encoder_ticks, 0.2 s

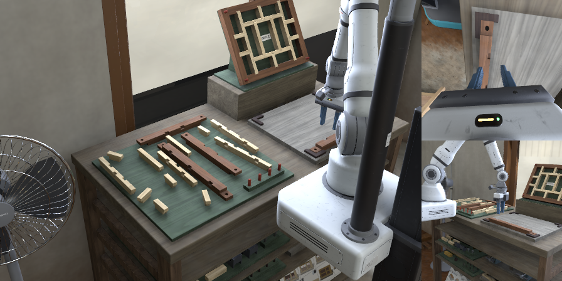R joints 43 28 126 3 23 33, 412 -285 99, 0 -1 -100, 98 19 0, 40. Torso joints 588. Camera -490 997 996, 65 -53 -54, -63 -78 1
2538,2370,3487,2085,2313,2421,40,588

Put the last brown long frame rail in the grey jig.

2452,2347,3527,2081,2299,2410,40,588
